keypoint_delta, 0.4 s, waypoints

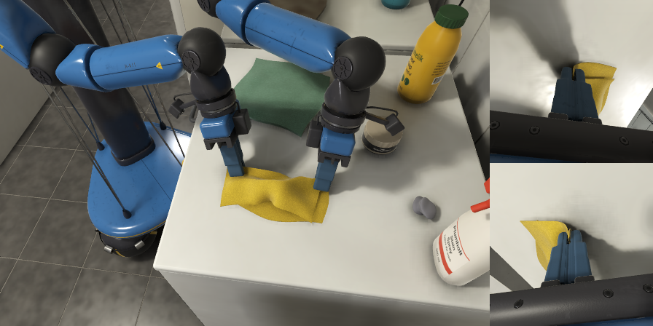R -41 532 361, 19 91 -38, 19 34 92, 3. L 117 533 326, -14 94 -32, -19 -34 -92, 3. Camera 554, -4 82 57, 100 5 0

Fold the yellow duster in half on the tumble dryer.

R502498504494490474505510525 L500498502495490474505510525
